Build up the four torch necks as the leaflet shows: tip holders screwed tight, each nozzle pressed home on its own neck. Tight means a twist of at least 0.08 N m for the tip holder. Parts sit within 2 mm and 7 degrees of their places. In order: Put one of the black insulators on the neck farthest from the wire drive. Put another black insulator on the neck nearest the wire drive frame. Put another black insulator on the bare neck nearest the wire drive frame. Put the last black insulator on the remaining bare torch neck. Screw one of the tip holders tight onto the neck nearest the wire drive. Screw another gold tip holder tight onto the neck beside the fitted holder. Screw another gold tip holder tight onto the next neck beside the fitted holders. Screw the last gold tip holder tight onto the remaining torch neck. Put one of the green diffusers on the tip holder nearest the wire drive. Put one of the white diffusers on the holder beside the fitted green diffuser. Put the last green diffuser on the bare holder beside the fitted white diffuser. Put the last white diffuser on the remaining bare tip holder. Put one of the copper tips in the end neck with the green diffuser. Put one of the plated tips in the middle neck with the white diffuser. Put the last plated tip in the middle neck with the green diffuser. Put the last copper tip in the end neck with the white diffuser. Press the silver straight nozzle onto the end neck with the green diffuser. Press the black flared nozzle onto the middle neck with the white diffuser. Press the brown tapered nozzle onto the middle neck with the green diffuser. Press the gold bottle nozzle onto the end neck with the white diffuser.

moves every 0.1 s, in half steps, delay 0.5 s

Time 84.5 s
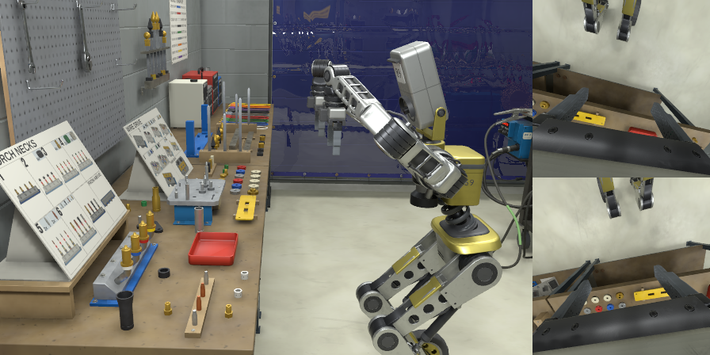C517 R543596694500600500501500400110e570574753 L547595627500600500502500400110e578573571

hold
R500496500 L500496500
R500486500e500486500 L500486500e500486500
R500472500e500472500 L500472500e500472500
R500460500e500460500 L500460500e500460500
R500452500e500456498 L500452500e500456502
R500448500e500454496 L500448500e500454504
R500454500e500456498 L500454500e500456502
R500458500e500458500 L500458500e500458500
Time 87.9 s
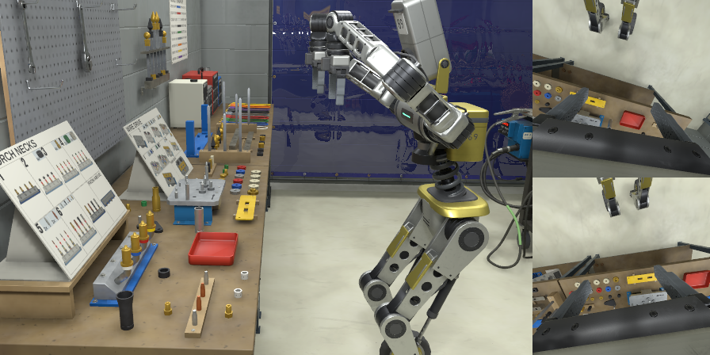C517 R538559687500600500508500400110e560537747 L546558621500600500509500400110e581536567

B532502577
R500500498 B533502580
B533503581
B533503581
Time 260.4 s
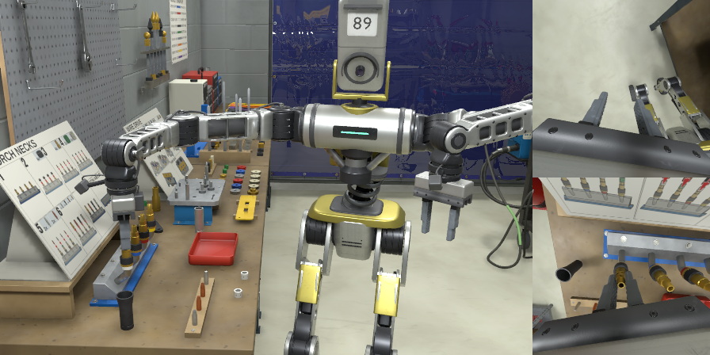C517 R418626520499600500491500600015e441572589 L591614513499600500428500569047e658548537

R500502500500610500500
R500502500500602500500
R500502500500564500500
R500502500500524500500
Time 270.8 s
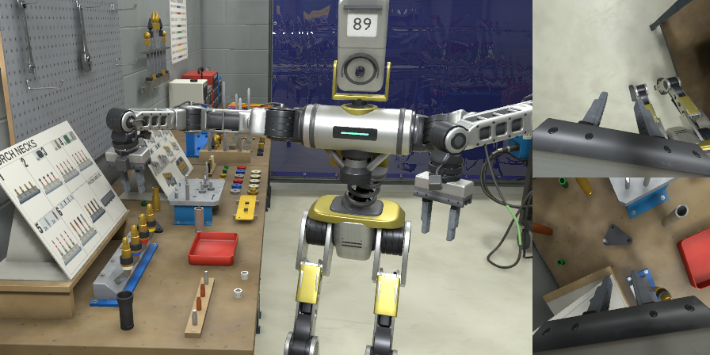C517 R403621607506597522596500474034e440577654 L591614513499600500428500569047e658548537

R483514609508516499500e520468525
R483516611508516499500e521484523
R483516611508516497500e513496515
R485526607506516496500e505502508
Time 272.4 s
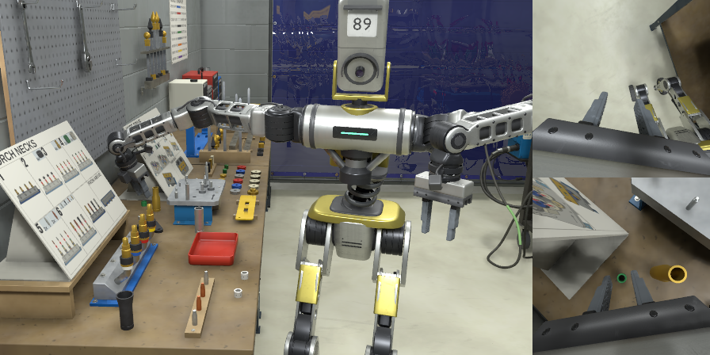C517 R393648673527590533578500437034e445573664 L591614513499600500428500569047e658548537

R500524502
hold
hold
hold
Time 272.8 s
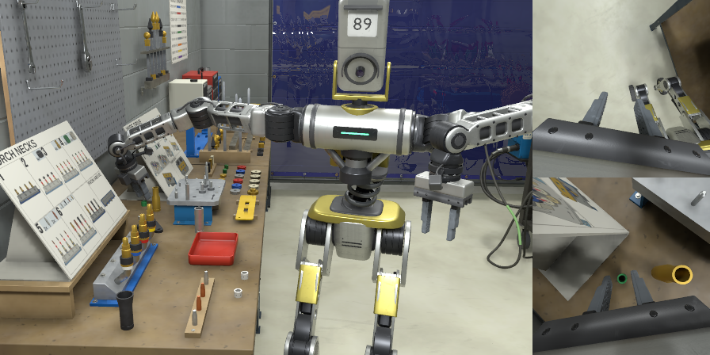C517 R392652674527590533578500437034e444575662 L591614513499600500428500569047e658548537

R500502500500500500476
hold
hold
hold
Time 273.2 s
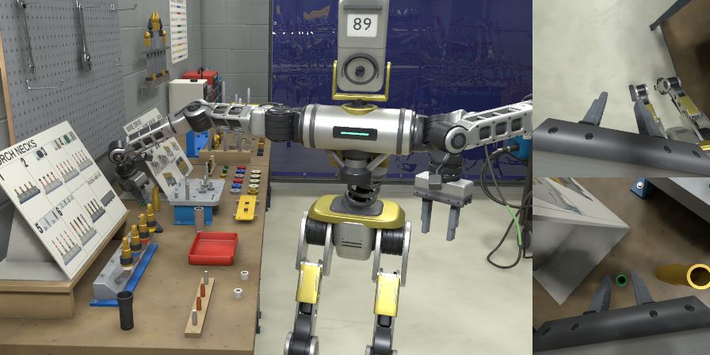C517 R392655674527590533578500438034e444576661 L591614513499600500428500569047e658548537

R500490500500498500500
R500474498500494500500
R497456490500486500500
R492442473500476500500e511484519
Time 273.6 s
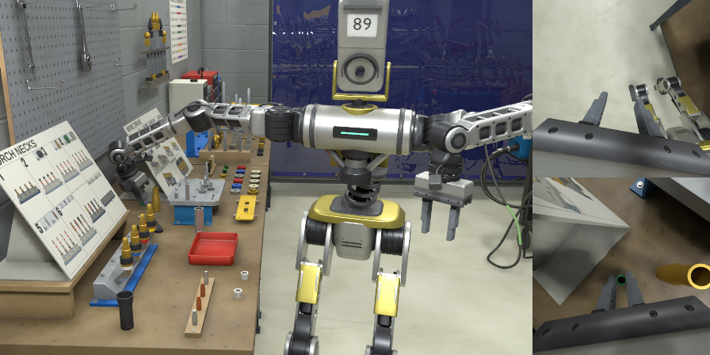C517 R392655674527590533578500437017e443576661 L591614513499600500428500569047e658548537

R490446465500476500500
R492462471500482500500
R495480484500488498500
R498492494
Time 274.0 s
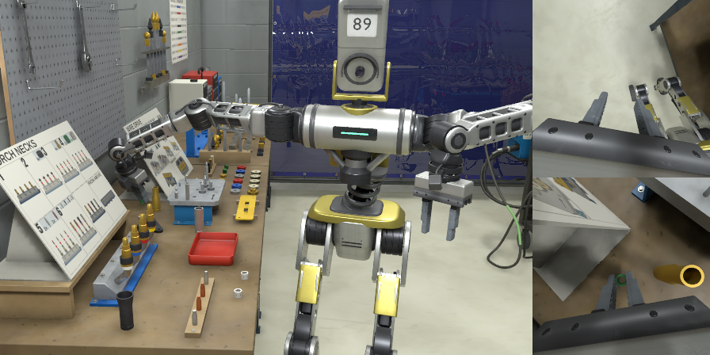C517 R392650673525591535581500442017e445573663 L591614513499600500428500569047e658548537

hold
hold
hold
R500480494500498500500
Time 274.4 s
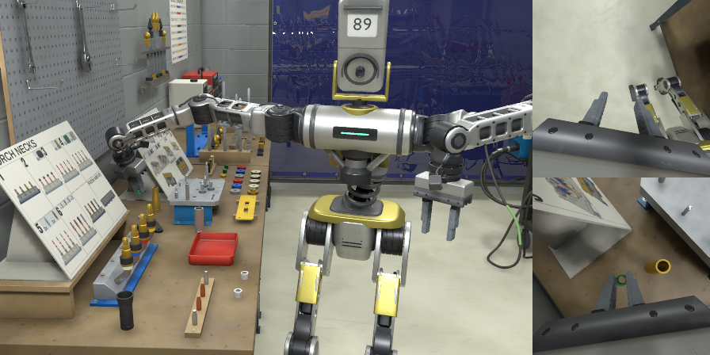C517 R390641667520591538589500454017e446571665 L591614513499600500428500569047e658548537

R503462484500492500500
R513458459500480500500
R522464433500468500500
R527468418500462500500
R528472412500462500500e504498504
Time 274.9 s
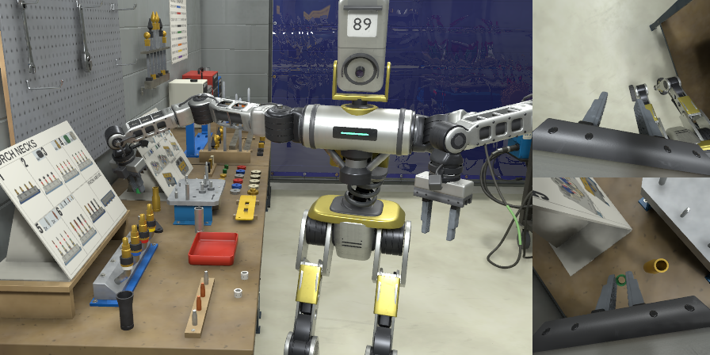C517 R390641667520590538589500454017e446570665 L591614513499600500428500569047e658548537

R526476411500462500500
R526476409500462498500
R528476412500464498500
R526474409500464500500
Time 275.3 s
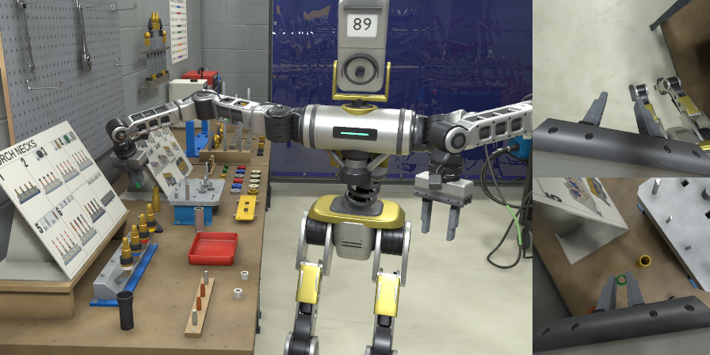C517 R394632657512591541596500471017e449567668 L591614513499600500428500569047e658548537

R526474409500462500500
R526474407500462498500
R526476409500462498500
R526476409500462500500
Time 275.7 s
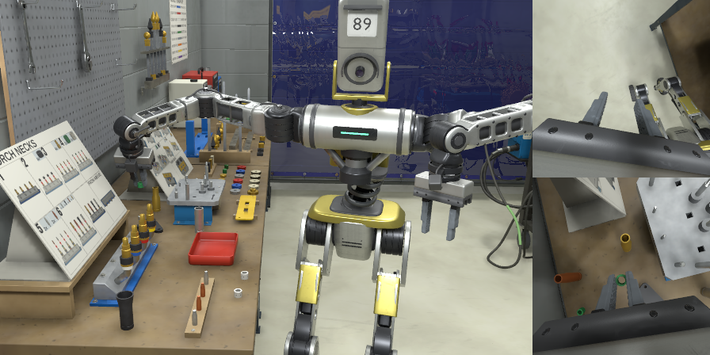C517 R400626638500590543600500499017e447567666 L591614513499600500428500569047e658548537

R528476410500462500500
R528474410500462500500
R528474410500462500500
R525476415498466500500
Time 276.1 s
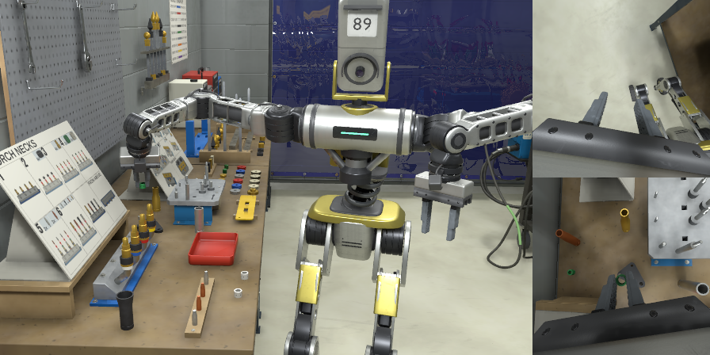C517 R405621618489590541596500526017e443568659 L591614513499600500428500569047e658548537

R516484441500476500500
R508492470500488500500
R503498486500494500500e499498490
R503498490498496500500e499498492
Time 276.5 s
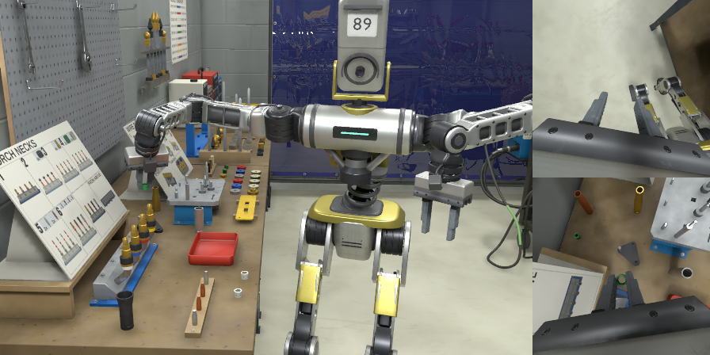C517 R411615599477590537585500552017e437571648 L591614513499600500428500569047e658548537

R503498488500496500500e499502492
R505498488500494500500e499504490
R505498488500494500500e498504494
R503498490500496500500e500502496
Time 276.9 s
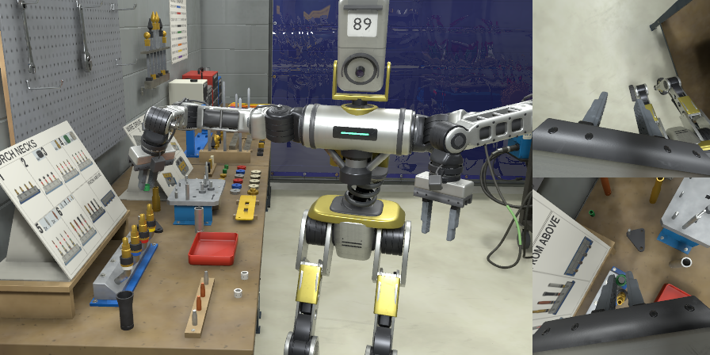C517 R415612588472590533576500565017e435572641 L591614513499600500428500569047e658548537

R503496490500496500500e500502496
R503496490500496500500e500474494 Le500498502
R505498486500496500500e499470492 Le500498502
R505498484502494500500
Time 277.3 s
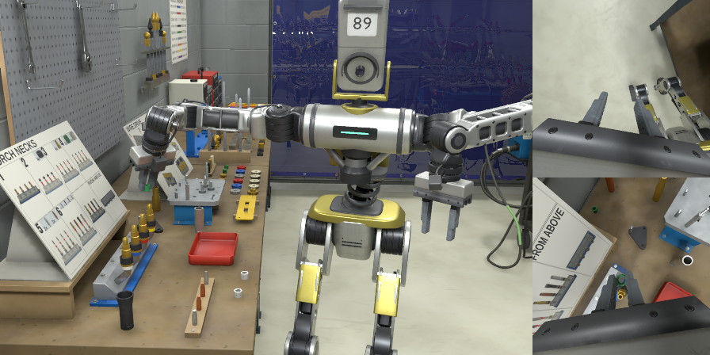C517 R415612586471590532574500567017e435572640 L591614513499600500428500569047e658548537

R505496484502494500500e501450490 Le502508500
R503496486500496500500e499484490
R503498486498494500500e499494492 Le500510504
R503498482500488500500e506422494 Le500496504
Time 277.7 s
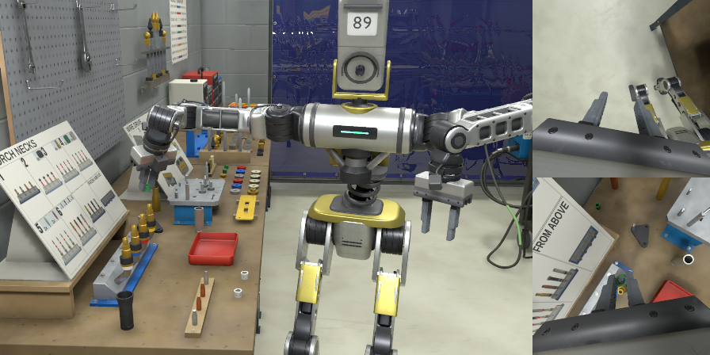C517 R416611584470591530572501570017e434573638 L591614513499600500428500569047e658547537

R504506476500484500500e506408492 Le500494502
R501516484500486502500e508416497 Le500500502
R496514494e500488506
R496510504e509444511
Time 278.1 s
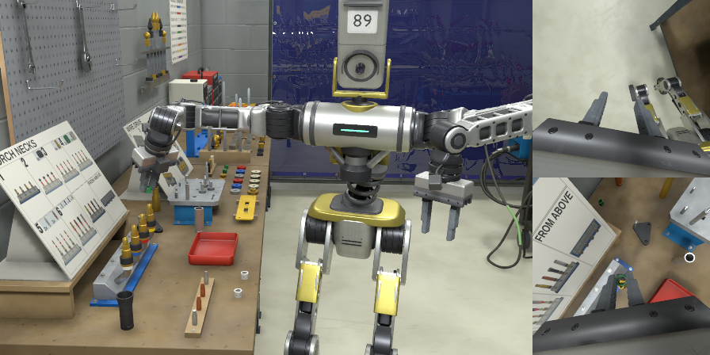C517 R417613581469590530569500572017e434572636 L591615513499600500428500569047e659549536

R500508506e508448506
Re506442500
Re506442500
Re506442500
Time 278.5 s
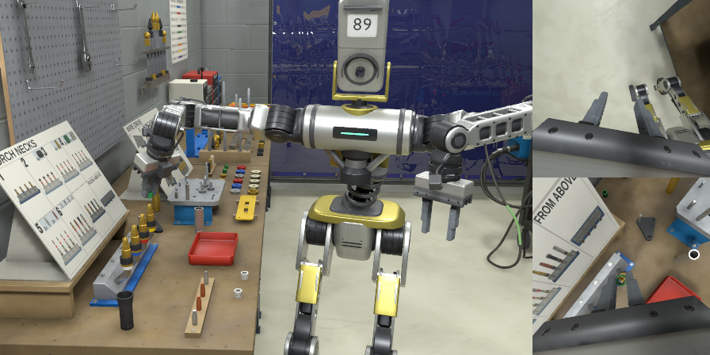C517 R419614577468590528564499577017e434569633 L591614513499600500428500569047e659548537

Re506442500
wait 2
R500510500
R502516500
R502520500
R502520500
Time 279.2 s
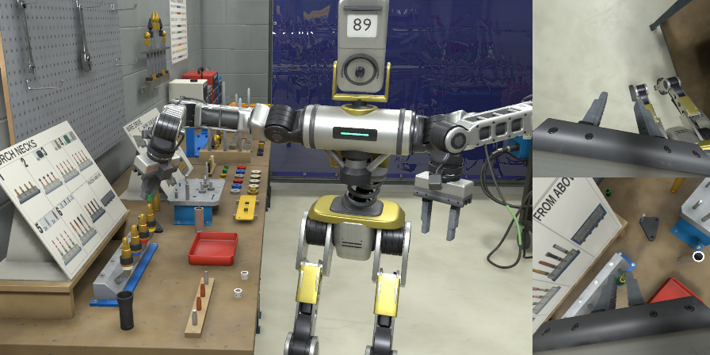C517 R418615577467590527563500578017e434569634 L591614513499600500428500569047e658548537

R500520500
R500520500
R500518500
R500512500
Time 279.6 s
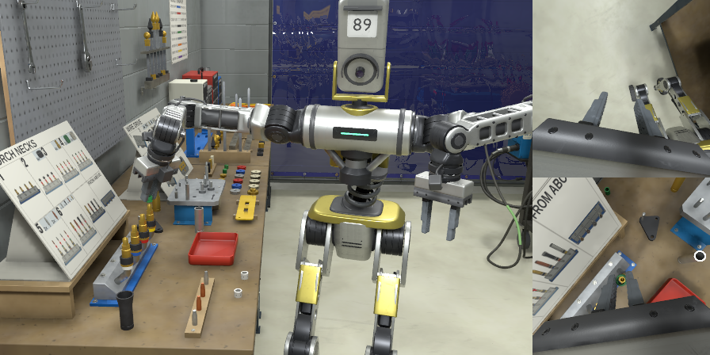C517 R418618577467590527563500578017e434570635 L591614513499600500428500569047e658548537

R500506500
hold
hold
R500504500500500498520
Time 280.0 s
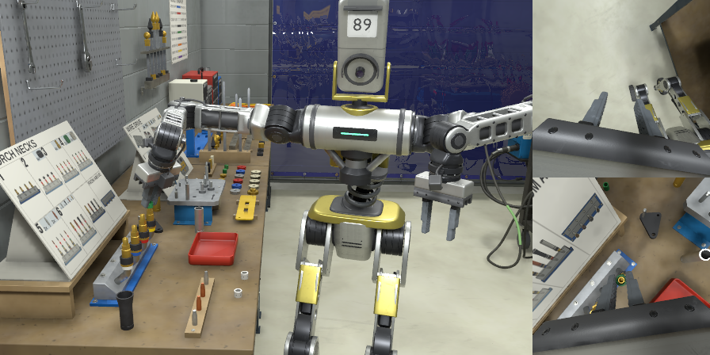C517 R419622577467590527563500578017e434570635 L591614513499600500428500569047e658548537

hold
hold
hold
R500490500500498500500
R500472500498494500500
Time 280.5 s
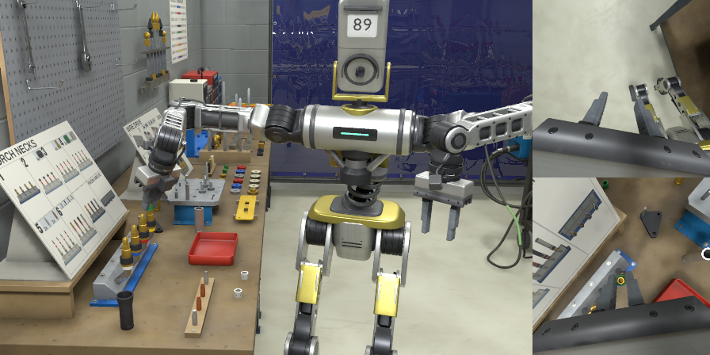C517 R419623577466590527563500578017e434570634 L591614513499600500428500569047e658548537

R517464489496482496500
R546474471495466492500
R569496458495456490500e497496490
R581522451495452486500e495494482
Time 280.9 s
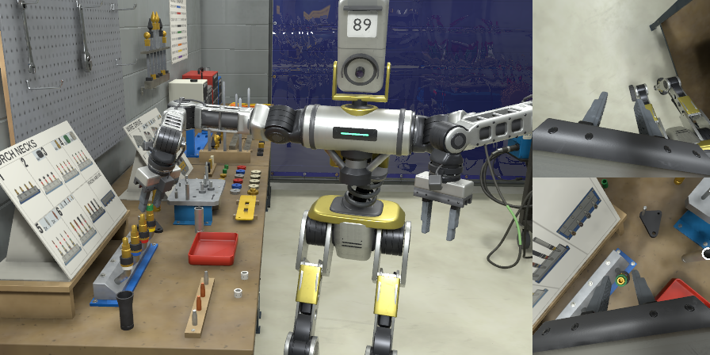C517 R419623577467591527563500578037e434570635 L591614513499600500428500569047e658549537

R587538449495450484500
R589542450495450484500
R591542452495450484500
R591542450497450484500
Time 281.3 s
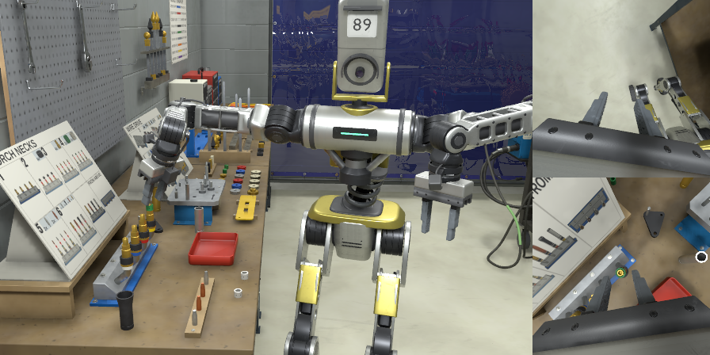C517 R425617573467593518548500588037e434570634 L591614513499600500428500569047e658549537

R591542450499448482500e500490440
R589542452501448482500
R589542454503450484500
R591542454503450484500
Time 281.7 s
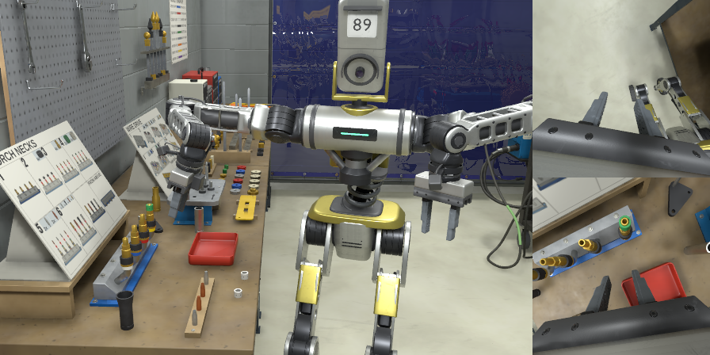C517 R443625563473596504514500599037e433567627 L591614513499600500428500569047e658549537

R589542456505450484500
R583544459507452484500e524496413
R566544468505458488500e520504431
R537542482505470490500e515514457
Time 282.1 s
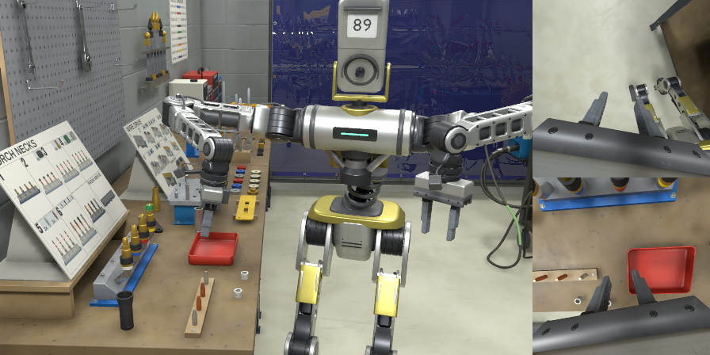C517 R462634553485599497476500597037e434565612 L591614513500600500428500569047e658549537

R514534493502482494500
R502520498
R500508500500498500500
R498504500
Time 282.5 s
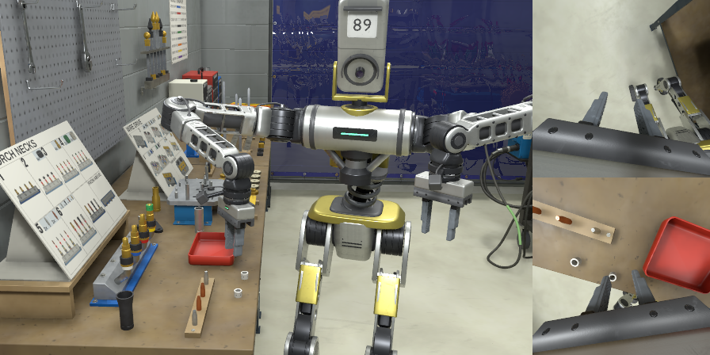C517 R481643544496600498443499582037e438565595 L591614513499600500428500569047e658548537

hold
hold
hold
R500518500
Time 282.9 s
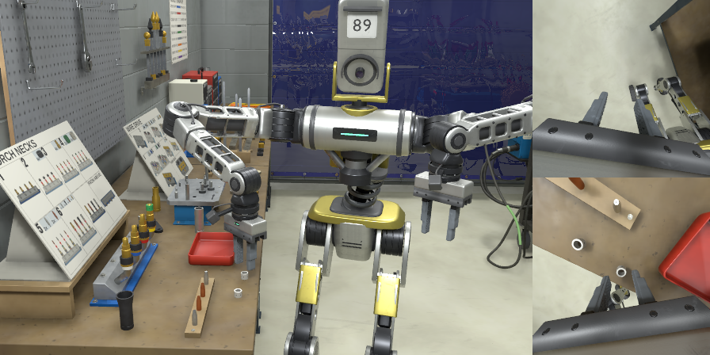C517 R484649543500600499434500575037e439567592 L591614513499600500428500569047e658549537

R500534500
R500536500
R500524500
R500512500
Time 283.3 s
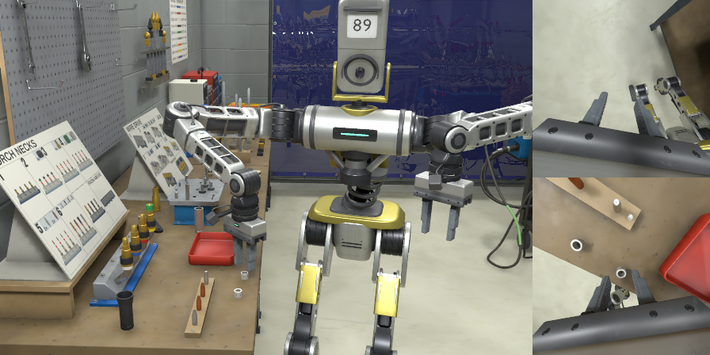C517 R484649543500600500434500575037e439567592 L591614513499600500428500569047e658549537

hold
hold
R500500500500500500472
hold
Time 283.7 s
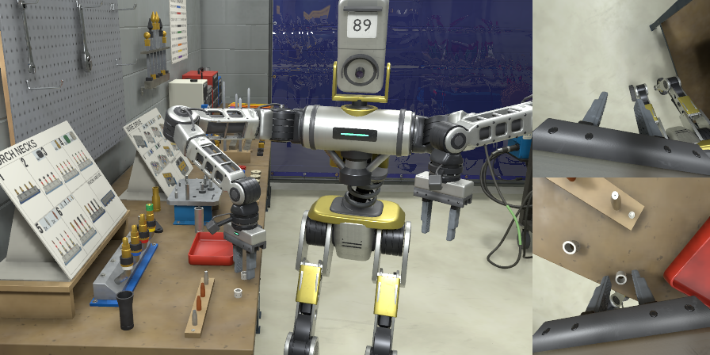C517 R484656543499600500434500575037e440570590 L591614513499600500428500569047e658549537

hold
hold
R500496500
R498482500
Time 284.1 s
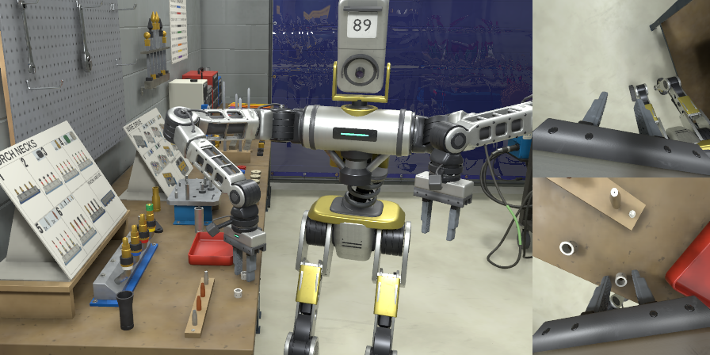C517 R484656543499600500434500575023e440570590 L591614513499600500428500569047e658549537

R494464502
R478448507
R463444510
R463456510
R474474506
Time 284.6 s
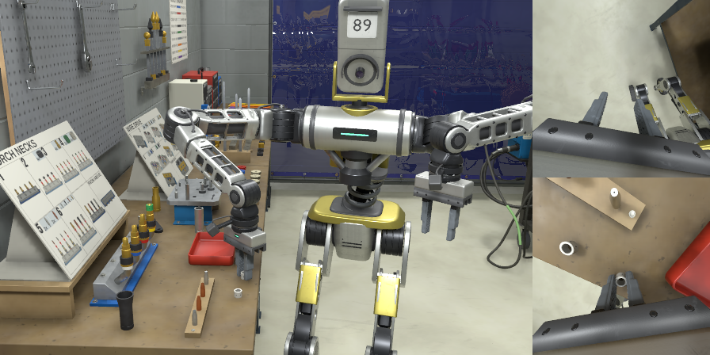C517 R484656543499600500434500575018e440569591 L591614513499600500428500569047e658549537

R486490503500500500500
Re500490504
R500500500
hold
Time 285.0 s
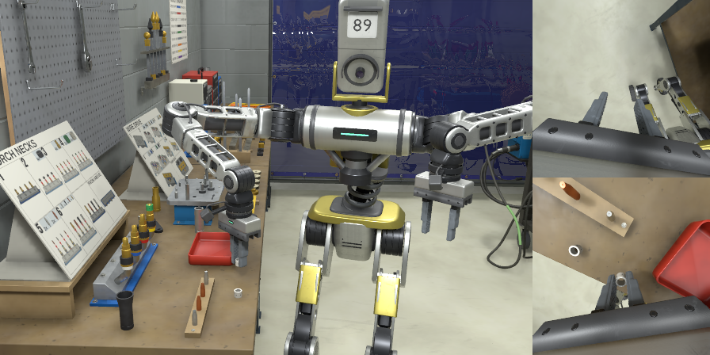C517 R478645544500600499434500575018e437566599 L591614513499600500428500569047e658549537

R498498500
R484490505
R463480508
R439466514
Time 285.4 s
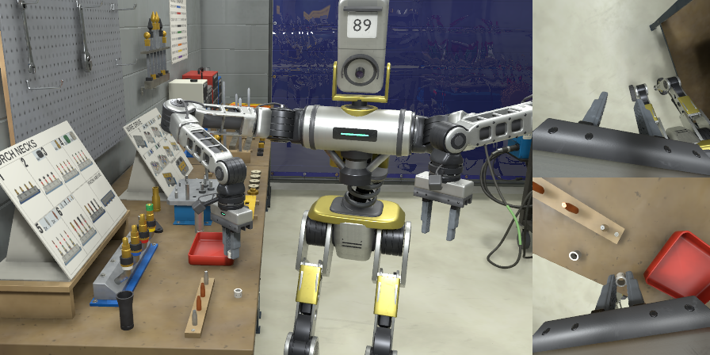C517 R476643545500600499434500575018e436565601 L591614513499600500428500569047e658549537

R419456521
R408450524
R404448522
R404448522
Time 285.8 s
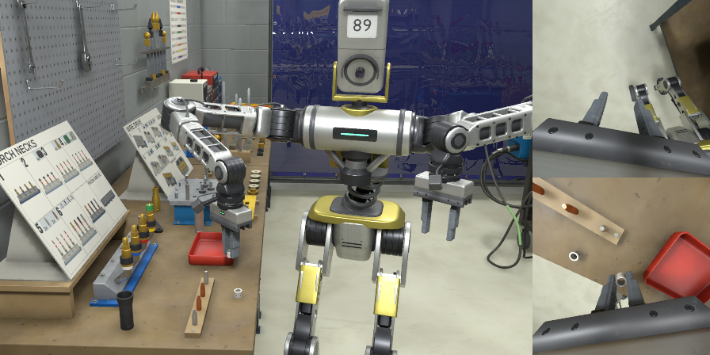C517 R474641545500600499434500575018e436565604 L591614513499600500428500569047e658549537

R406450524
R406448522
R405448520
R404450522
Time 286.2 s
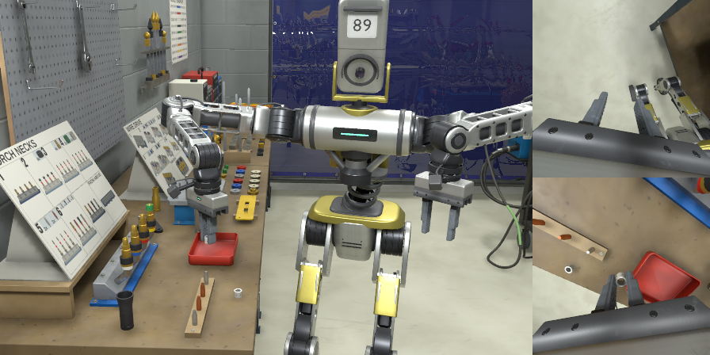C517 R456632549500600499434501575018e433567619 L591614513499600500428500569047e658549537

R411456520e501492508
R435484516
R463512508
R484522503
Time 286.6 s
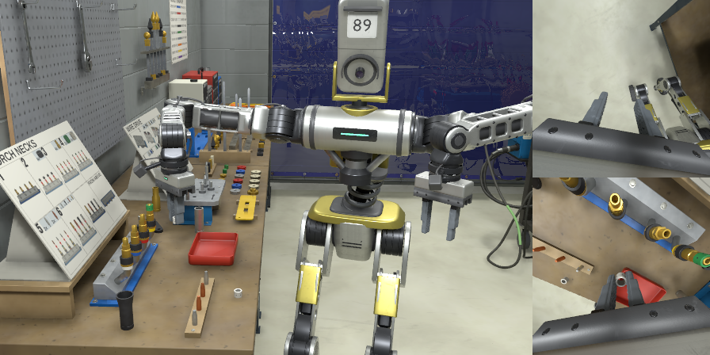C517 R436621554500600499434501575018e433568627 L591614513499600500428500569047e658549537

R494514500
R500508500
hold
hold
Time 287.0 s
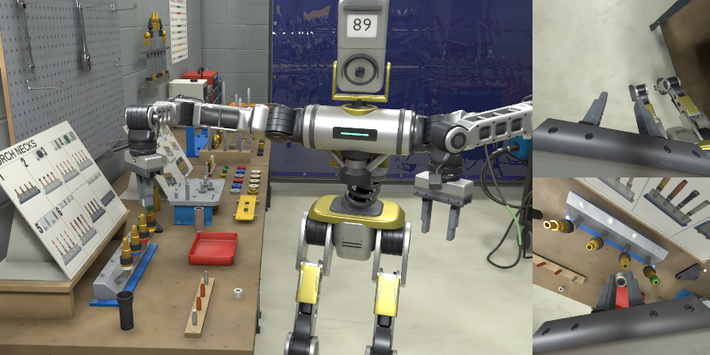C517 R420615558500600499434501575018e433568628 L591614513499600500428500569047e658548537

hold
R500506498
R502512498
R502516500
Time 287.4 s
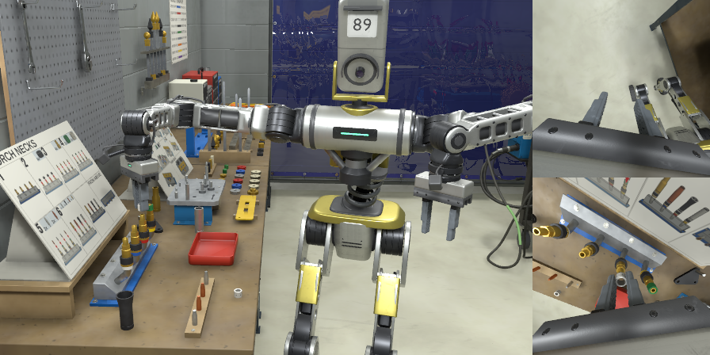C517 R419617558500600500434500575018e433568628 L591614513499600500428500569047e658548537

R500518500
R500518500
R500520500
R500516500
R500512500
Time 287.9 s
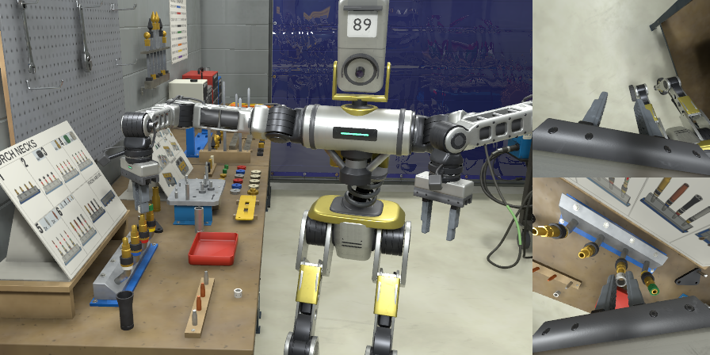C517 R419619558500600499434500575018e433569628 L591614513499600500428500569047e658548537

R500508500
hold
hold
R500502500500500500519
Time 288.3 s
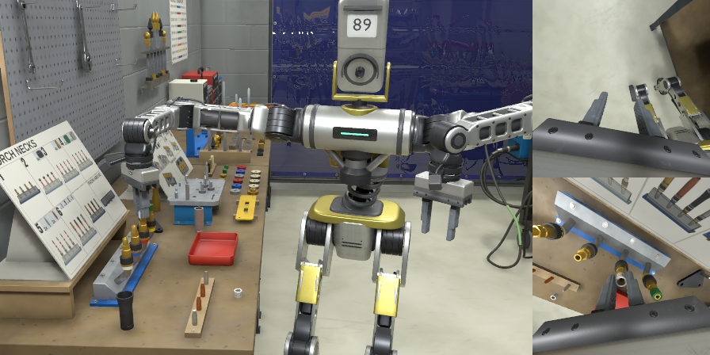C517 R419623558500600500434500575018e433569628 L591614513499600500428500569047e658548537

hold
hold
hold
R500490500
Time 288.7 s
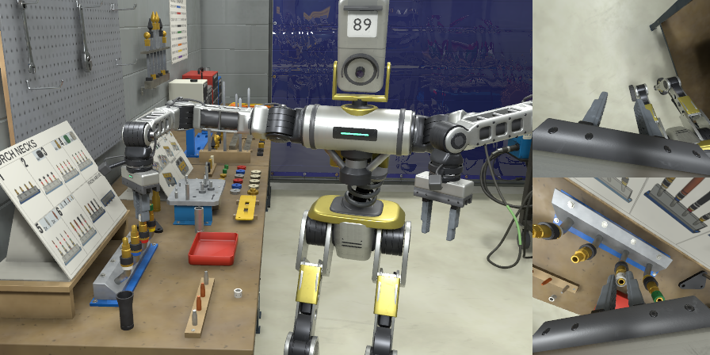C517 R419624558500600499434500575018e433569628 L591614513499600500428500569047e658548537

R500472500
R497450510496504504500
R492432530493506510500
R484440557491508511500
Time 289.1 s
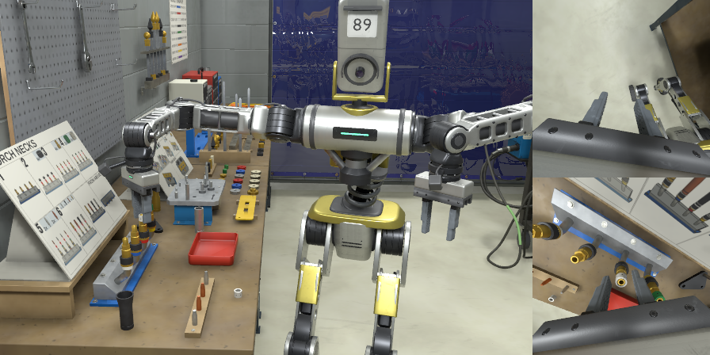C517 R419624558500600499434500575037e433569628 L591614513499600500428500569047e658548537

R477472583491508511500
R472504598491510511500
R471518602491510511500e536576588
R472520600491508513500e545574583
